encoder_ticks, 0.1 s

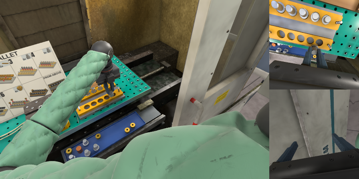R joints -28 53 -54 113 -69 -50 16, 240 -276 724, 81 8 -58, -57 -10 -81, 110. L joints 40 44 -53 110 58 -100 57, 687 225 1035, -1 0 -100, 8 -100 0, 16. Torso joints 931. Base. Camera 135 370 1568, 64 -32 -70, -49 -87 -4
1727,2646,1430,3333,1266,1474,2234,110,2507,2548,1450,3303,2707,915,2694,16,931,0,0,2048

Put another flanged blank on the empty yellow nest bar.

1726,2646,1430,3333,1265,1474,2235,110,2515,2528,1443,3280,2695,917,2690,0,931,0,0,2048
